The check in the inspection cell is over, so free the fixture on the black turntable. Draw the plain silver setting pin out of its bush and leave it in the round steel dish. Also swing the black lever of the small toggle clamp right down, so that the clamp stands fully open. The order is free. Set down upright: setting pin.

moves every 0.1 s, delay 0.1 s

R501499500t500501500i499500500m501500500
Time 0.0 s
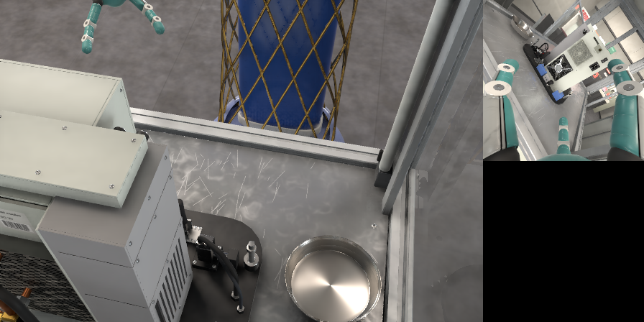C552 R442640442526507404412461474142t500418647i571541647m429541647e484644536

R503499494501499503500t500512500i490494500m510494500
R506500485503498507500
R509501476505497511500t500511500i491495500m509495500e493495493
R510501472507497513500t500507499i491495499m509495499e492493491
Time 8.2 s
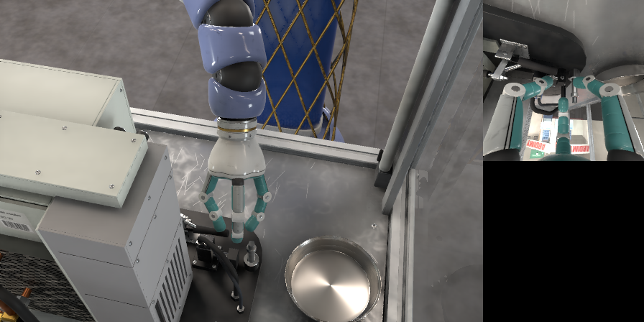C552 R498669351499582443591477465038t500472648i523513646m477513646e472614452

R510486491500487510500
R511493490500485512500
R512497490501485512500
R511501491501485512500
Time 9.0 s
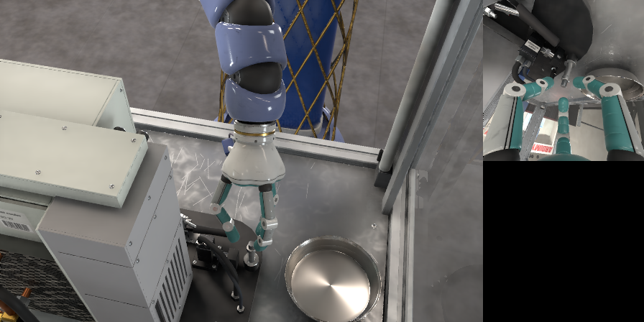C552 R504667345498582443600498494036t500474647i523513646m477513646e479610446

R502512499
R500509500
hold
hold
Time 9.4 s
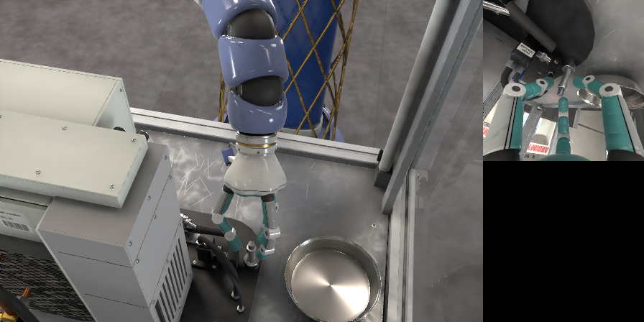C552 R504671344498582443600500496036t500474647i523513646m477513646e481612446

hold
Rt500505500i496498500m504498500
R499500500
Rt500505500i496498500m504498500
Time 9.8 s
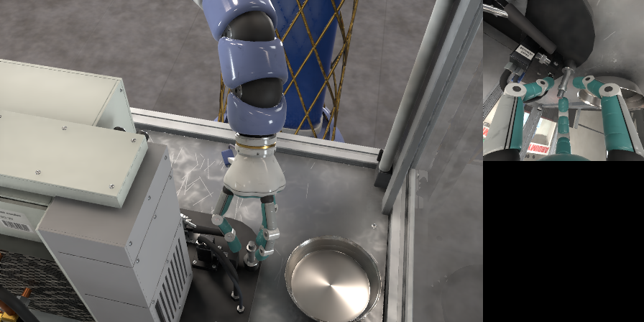C552 R504672344498582443600500496031t500477647i520512647m480512647e481612446

Rt500505500i496498500m504498500
Rt500505500i496498500m504498500
Rt500505500i496498500m504498500
Rt500505500i496498500m504497500
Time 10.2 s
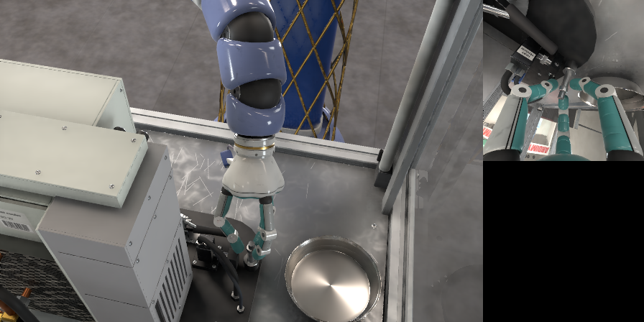C552 R504672344498582443600500495021t500483647i516509647m484510647e480612446

Rt500505500i496497500m504497500
Rt500505500i496497500m504497500
Rt500505500i496497500m505498500
Rt500502499i498499499m502499499
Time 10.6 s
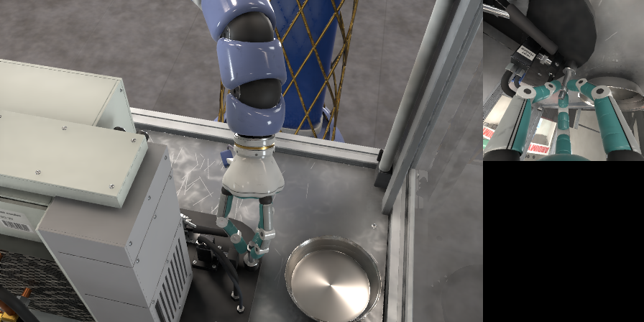C552 R504672344498582443600500495013t500487647i513507647m487507647e480612446

Rt500505497i494497496m506497496
Rt500508495i490495494m510494493
R501498501t500509495i489494493m512493493
R501493501i489494494m511493494
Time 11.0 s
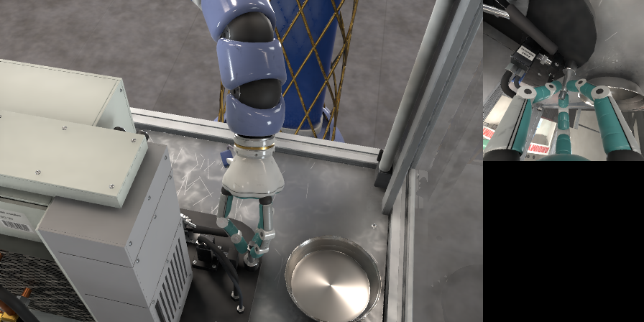C552 R504672344498582443600500495011t500488646i512507646m488507646e480612446

R501486501
R501482501
R502479501
R507477499499499500500
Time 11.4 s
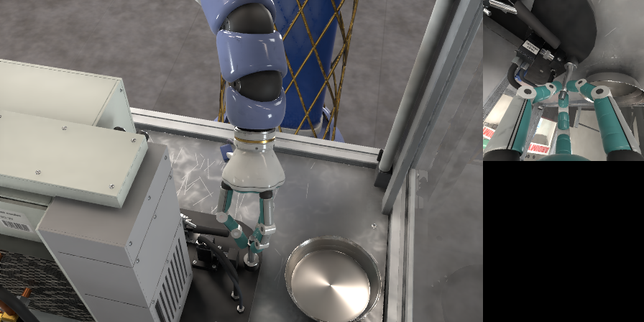C552 R504667344497582443600500495011t500488646i512507646m488507646e479610446

R514476496499497500500
R527482493500493500500
R539491490500490501500
R551498488500487501500
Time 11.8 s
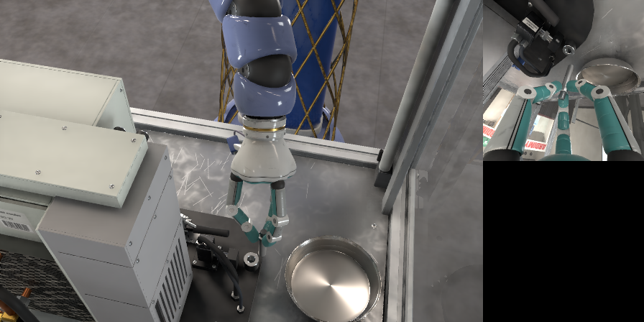C552 R511660342501582443600500502011t500488646i512507646m488507646e483607443

R556501487500486500500
R553502488500487500500
R545504489500488500500
R534512493500491500500
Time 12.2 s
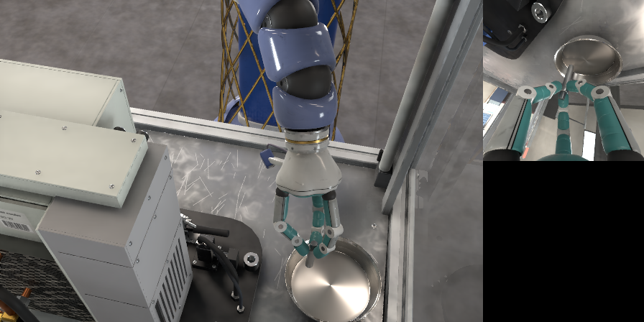C552 R529662337510582444598500518011t500488646i512507646m488507646e496605438

R523519496500494500500
R513521498
R506519500
R501514502
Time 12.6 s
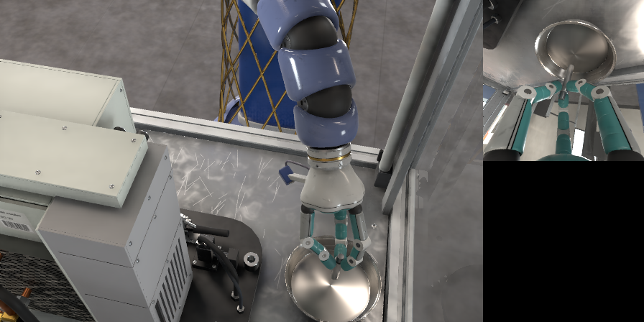C552 R536668335513582445597500523011t500488646i512507646m488507646e503607437

hold
hold
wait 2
R500501501
R500502501
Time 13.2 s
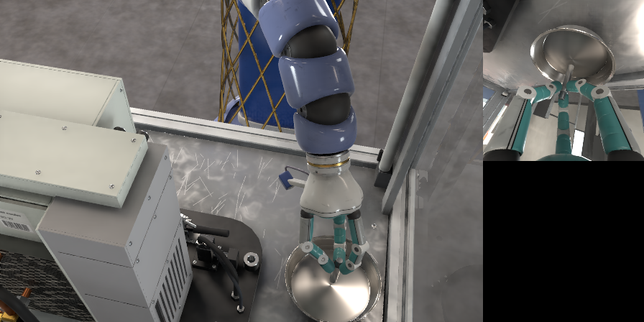C552 R536670336513582445597500523011t500488646i512507646m488507646e503608437

R500504501
R501504500
R501505500
R501504501
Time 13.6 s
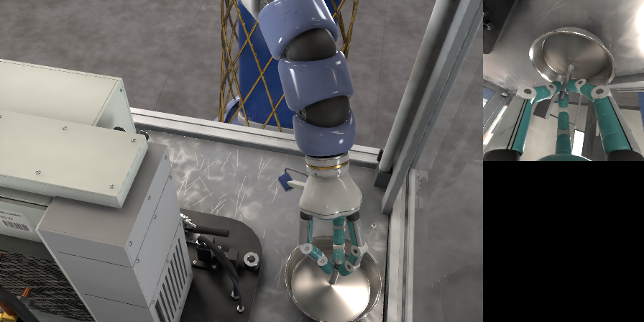C552 R536672336513582445597500523011t500488646i512507646m488507646e503608437

R500504501e502499501
R500504501e502498502
R500504501
R500504502
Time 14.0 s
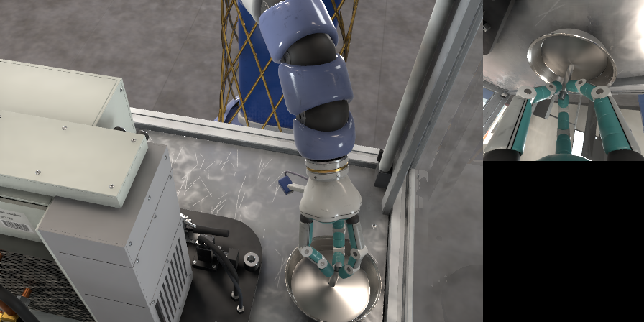C552 R536673335513582444597500523011t500488646i512507646m488507646e504608437

R501503502
R501503501
R500499501
hold
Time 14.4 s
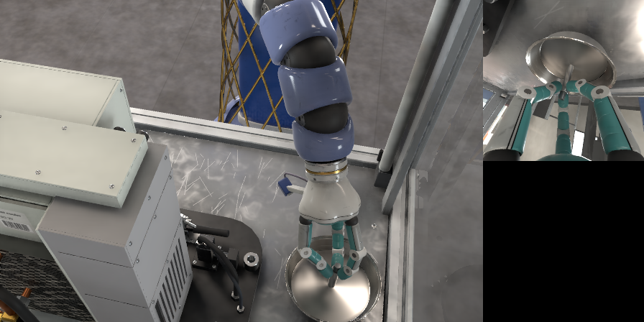C552 R536674336513582444597500523011t500488646i512507646m487507646e504608437

hold
R501499501
hold
hold
Rt500506497i492495496m509496496
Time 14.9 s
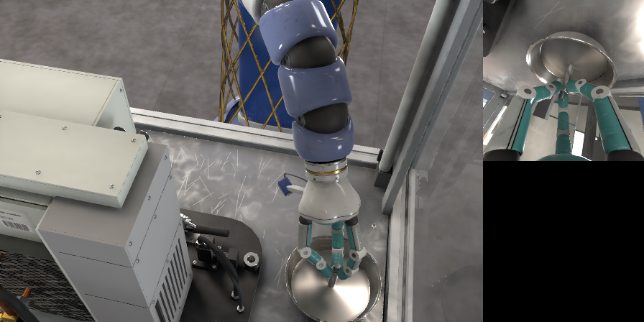C552 R536674336513582444597500523011t500488646i512507646m487507646e504608437

Rt500502499i497498499m504498499
Rt500499500i501500500m499500500
Rt500497500i502502500m497501500
Rt500495500i504503500m496502500
Rt500483500i514508500m486508500
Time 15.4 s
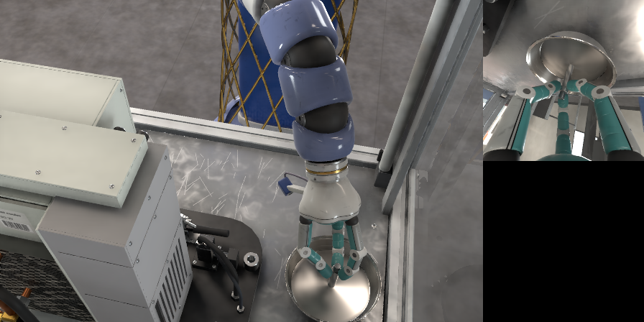C552 R536674336513582444597500523014t500486647i513508646m486507647e504608437

Ri512507500m488507500
Rt500489500i509505500m491506500
Rm497502500
hold
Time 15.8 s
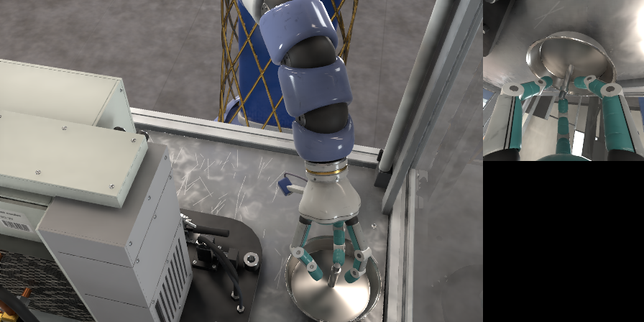C552 R536674336513582444597500523044t500470647i525515646m474515647e504608437

R501498501
R501492502
R500483502
R499476504
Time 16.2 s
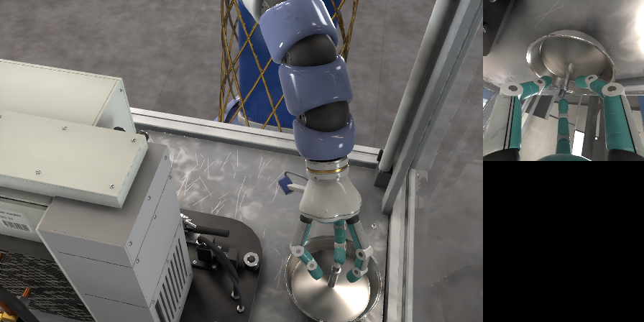C552 R536672336513582445597500523044t500470647i525515646m474515647e503608438

R498472506
R498468510
R497467515
R497464518
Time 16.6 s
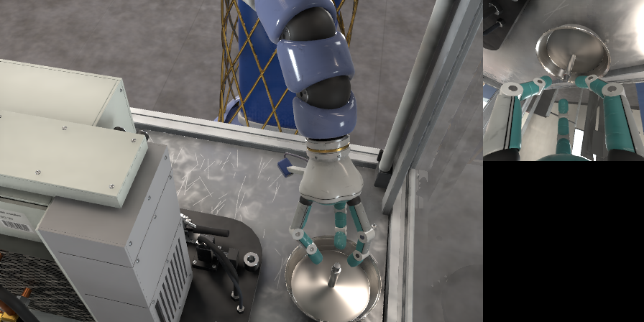C552 R535662339513582444597500523044t500470647i526515646m474515647e498606439

R496466521
R497471518
R497479514
R499486507
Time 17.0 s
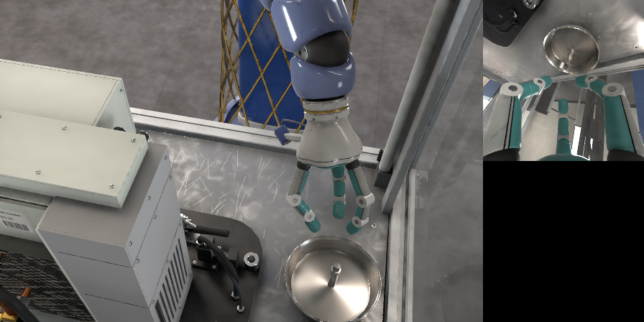C552 R533652345513582444597500523044t500470647i526515646m474515647e492604441

hold
hold
hold
hold
